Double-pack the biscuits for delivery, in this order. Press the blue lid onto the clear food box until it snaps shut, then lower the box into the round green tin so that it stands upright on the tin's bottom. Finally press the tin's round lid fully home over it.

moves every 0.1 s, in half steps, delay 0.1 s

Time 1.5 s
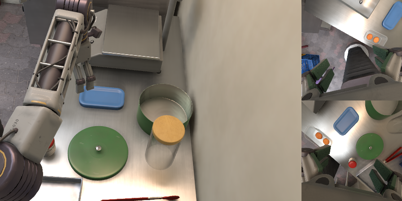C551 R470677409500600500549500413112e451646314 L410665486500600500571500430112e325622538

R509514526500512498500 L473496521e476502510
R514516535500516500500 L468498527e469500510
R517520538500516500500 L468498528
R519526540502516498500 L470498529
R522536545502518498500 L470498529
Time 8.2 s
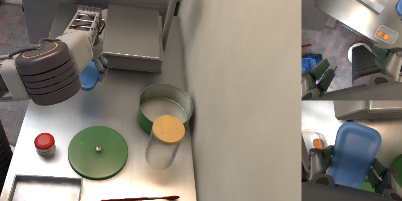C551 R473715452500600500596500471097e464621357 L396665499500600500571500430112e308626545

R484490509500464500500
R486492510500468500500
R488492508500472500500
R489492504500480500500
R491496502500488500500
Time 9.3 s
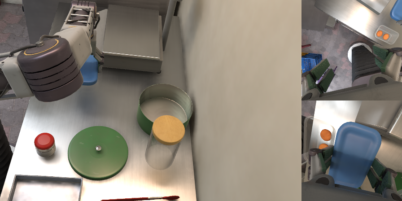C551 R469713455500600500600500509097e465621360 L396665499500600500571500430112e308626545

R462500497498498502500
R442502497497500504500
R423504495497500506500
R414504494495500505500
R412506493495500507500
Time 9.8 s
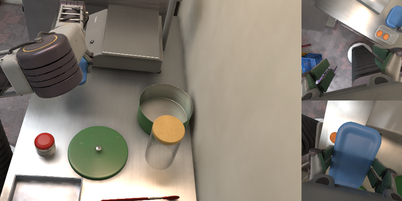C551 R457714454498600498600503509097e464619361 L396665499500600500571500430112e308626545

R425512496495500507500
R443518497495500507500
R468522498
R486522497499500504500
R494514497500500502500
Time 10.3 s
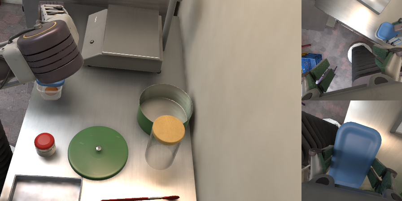C551 R440719454493600493599508509097e464617369 L395665499500600500571500430112e308626545

hold
hold
hold
R498502500
R498506500
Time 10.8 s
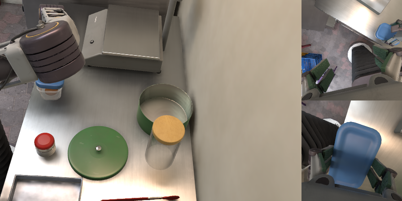C551 R439721453492599493599509509097e464618369 L395665499500600500571500430112e308626545

R496506499
R496504497
R493502493
R492500490500500498500
R493502493503500494500
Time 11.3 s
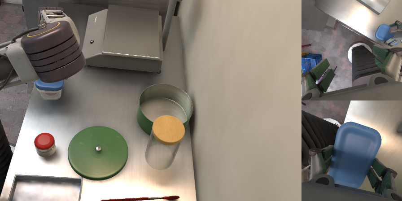C551 R439723453492599493599509509097e465618370 L395665499500600500571500430112e308626545

R495506495508500491500
R494508497508500489500
R496506497508500489500
R496502497
R498498500502500498500
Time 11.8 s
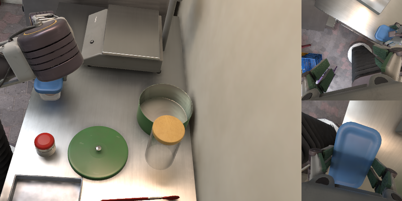C551 R438725452500600499600500510097e464616369 L395665499500600500571500430112e308626545

R498498500
hold
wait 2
R498498500
R498502500
R498506500
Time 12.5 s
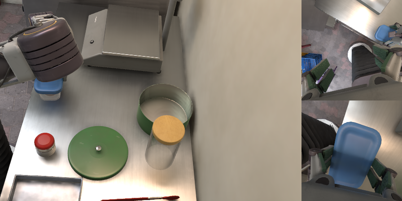C551 R438726452500600500600500510097e464616369 L395665499500600500571500430112e308626545

R498506500
R498508498
hold
R498506498
hold
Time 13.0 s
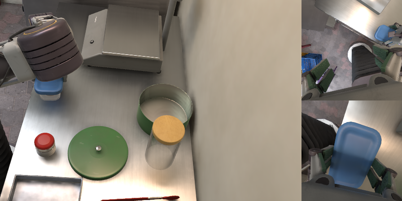C551 R438727452500600500600500510097e464616369 L395665499500600500571500430112e308626545

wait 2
R498490498
R505474497
R522460494
R541452488
R556444482
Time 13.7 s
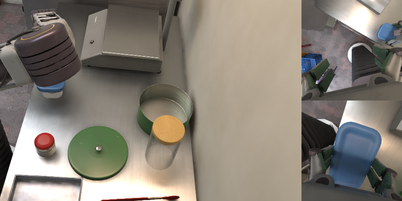C551 R442721451500600500600500510097e463616365 L395665499500600500571500430112e308626545

R567438480500500500500
R573434481
R577434480
R581442479
R586452478
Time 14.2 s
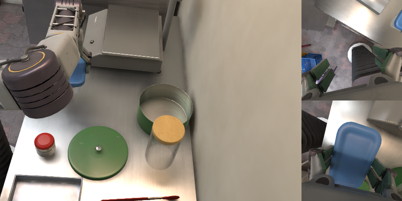C551 R462705446500600501600500510097e461619349 L396665499500600500571500430112e308626545

R592468477
R599484474
R601492475
R599496474
R597496474
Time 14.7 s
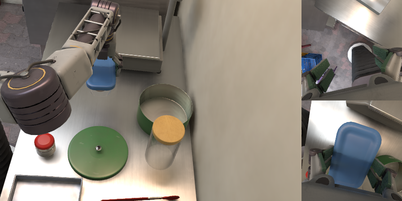C551 R488699439499600500600501510097e461624343 L396665499500600500571500430112e308626545

R597496474
R599496474
R599496474
R599496474
R598496476
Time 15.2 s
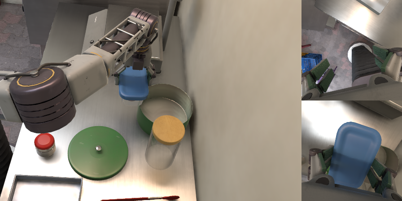C551 R516699432499600500600501510097e464626345 L396665499500600500571500430112e307626545

R596496476
R592496477
R579498481
R562504483
R539512489
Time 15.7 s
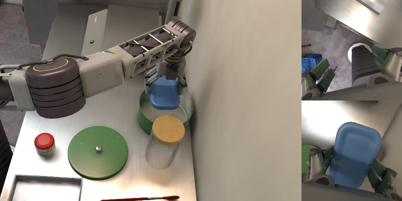C551 R541700426499600500600501510097e467628355 L396665499500600500571500430112e307626545

R517516495
R502510500
hold
hold
hold
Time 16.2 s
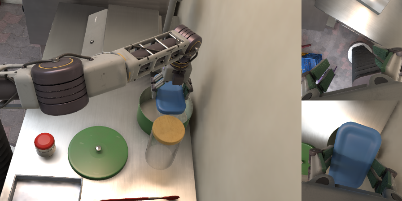C551 R545704425500600500600500510097e469630358 L396665499500600500571500430112e307626545

hold
hold
R500512502
R501530504
R499550504
R498562502
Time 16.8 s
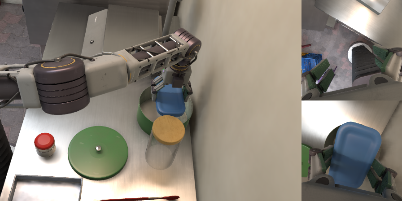C551 R546709426500600500600500510097e470632360 L396665499500600500571500430112e307626545

R494560499
R494546497
R496530499e504506519
R496518499e504500523
R496510499e504502519
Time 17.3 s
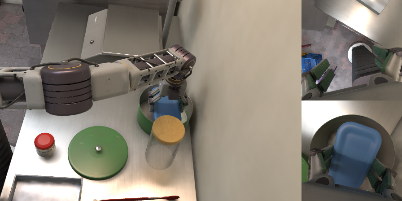C551 R545723426500600500600500510097e471636363 L396665499500600500571500430112e307626545

R496508499
R496504499
hold
hold
R498496500500500500515
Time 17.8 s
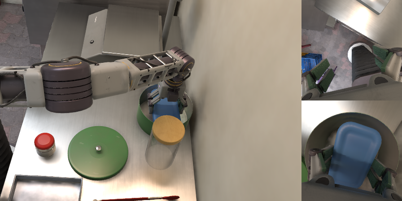C551 R545725426500600500600500510097e471636363 L396665499500600500571500430112e307626545

hold
R496496499
hold
hold
hold
hold
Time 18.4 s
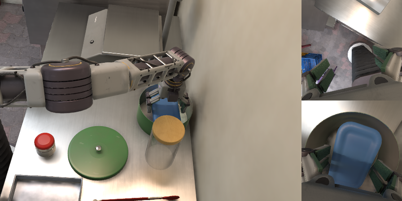C551 R545725426500600500600500510112e471636363 L396665499500600500571500430112e307626545

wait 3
R496474499
R494452499500500500496
R484432499
R468426496500500500483
R443442491
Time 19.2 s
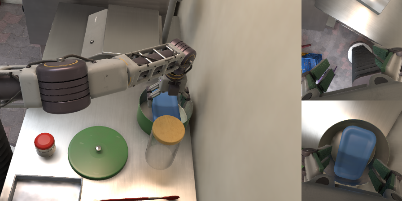C551 R544715426500600500600500510107e470633360 L396665499500600500571500430112e307626545

R419468484500500502478
R404486480
R397494472500500502482
R408500462
R421506456
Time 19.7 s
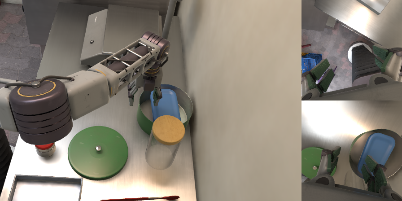C551 R521709420501600501600499510068e463630341 L396665499500600500571500430112e307626545

R433508455498500502491
R452506464
R470504474
R478504477
R479504480
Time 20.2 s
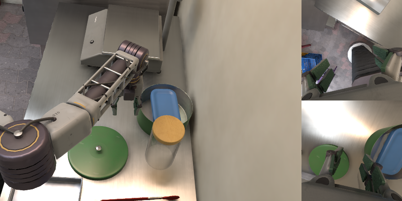C551 R508711410501600500600499509059e458643324 L396665499500600500571500430112e307626545

R478502477
R477500479
R477502479
R477504479500498500494
R477504473
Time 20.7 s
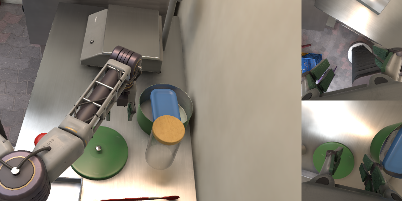C551 R504712405500600500600500510059e455660317 L396665499500600500571500430112e307626545

R474506466e476580489
R472508464e474558489
R472506464
R472506464498500500494
R466510453
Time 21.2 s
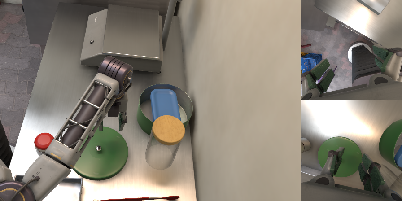C551 R498714396500600501600500510051e447685314 L396665499500600500571500430112e307626545

R458512441
R462510446e448536476
R471506460e464502475
R484502479498500502500e485490483
R493500495498500502503
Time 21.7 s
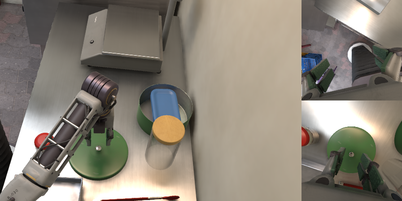C551 R489718383501600501600499510047e433698309 L395665499500600500571500430112e307626545

R498498500498500500503
R500496500500500500496
R498496500
hold
R496496499500500500505
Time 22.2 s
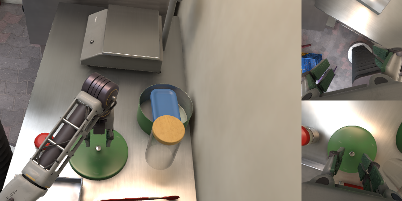C551 R489718383500600500600500510050e433697308 L396665499500600500571500430112e308626545

hold
hold
hold
hold
R498512500e500486492
R498526500e495476483
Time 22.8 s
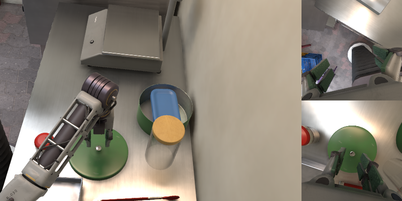C551 R489719383500600500600500510045e432696307 L396665499500600500571500430112e308626545

R498538498e493472482
R498540498e495474485
R498534498e496484489
R496526499
R496520501
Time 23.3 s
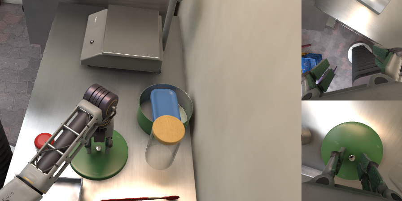C551 R490729383500600500600500510045e431692304 L396665499500600500571500430112e308626545

R498518500
R498510500
hold
hold
R496496499500500500460
R496496499500500500460
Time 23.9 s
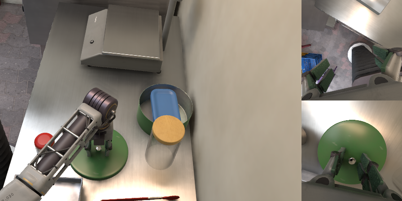C551 R490733383500600500600500510045e430692303 L396665499500600500571500430112e308626545

R498496500500500500460
R498498500500500500471
hold
hold
hold
hold
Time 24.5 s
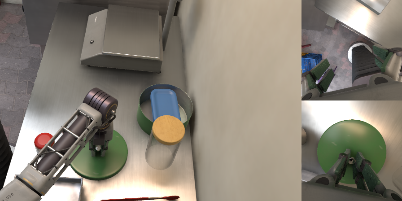C551 R490733383500600500600500510018e430692303 L396665499500600500571500430112e308626545

R496476499
R496454499
R498428500e520470500
R500410502e531452500
R507402518
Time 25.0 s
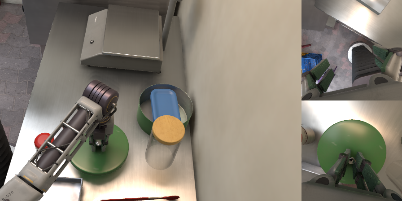C551 R490721383500600500600500510017e431690303 L396665499500600500571500430112e308626545

R516406534
R531432553
R540462567
R543480571
R541490571
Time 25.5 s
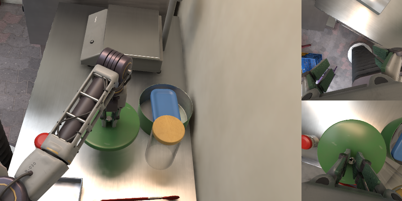C551 R499704398499600499600501510017e450668313 L396665499500600500571500430112e308626545

R543494571
R550496569
R557496566e542420569
R568498560
R583498557
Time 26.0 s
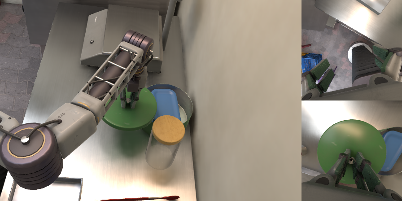C551 R512703415499600499599501510017e460648326 L395665499500600500571500430112e307626545

R594496542
R597498527
R595498516
R586496510
R564504506e513486570
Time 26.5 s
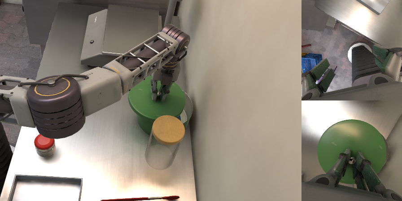C551 R538704425498600500599502510017e468636349 L396665499500600500571500430112e307626545

R536516503e506486552
R516512499e502492531
R505504497
hold
hold
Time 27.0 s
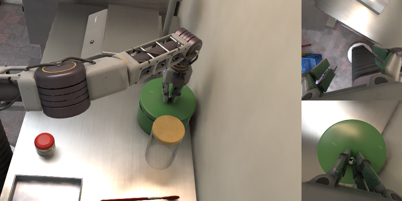C551 R546707426500600500599500510017e470633359 L396665499500600500571500430112e307626545

hold
hold
R494500501
R494506501
R494512499
R496514499
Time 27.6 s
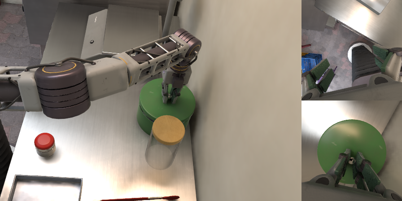C551 R545708426500600500599500510017e470634359 L396665499500600500571500430112e307626545

R496516499
R496514499
R496512499
R496508499
R496504499
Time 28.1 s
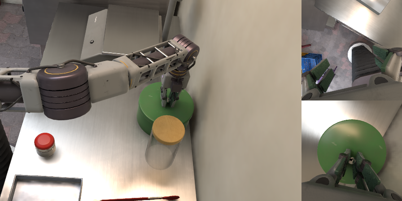C551 R545713426500600500599500510017e471635359 L396665499500600500571500430112e307626545

hold
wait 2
R496496499
R496502499
R496508499
R496510499
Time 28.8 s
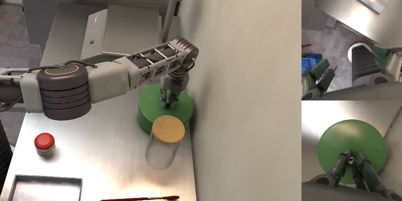C551 R545714426500600500599500510017e471636359 L395665499500600500571500430112e307626545

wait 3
R496510497
hold
hold
R496506497
R496504497498502500519e502496513
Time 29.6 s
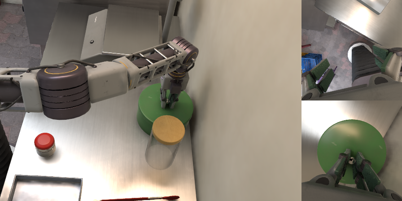C551 R545715426500600501599500510017e471636360 L395665499500600500571500430112e308626545

Re500494512
R496504499500500500500
hold
R496500497500500500504
R496486497
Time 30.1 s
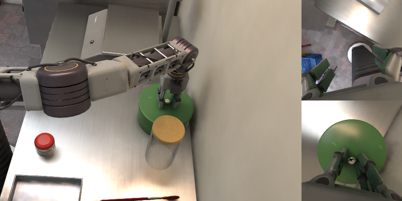C551 R545715426500600500600500509038e471635360 L396665499500600500571500430112e308626545

R496466499500500500508
R496436501
R496418499500500500509
R496410499
R496416501500500500504
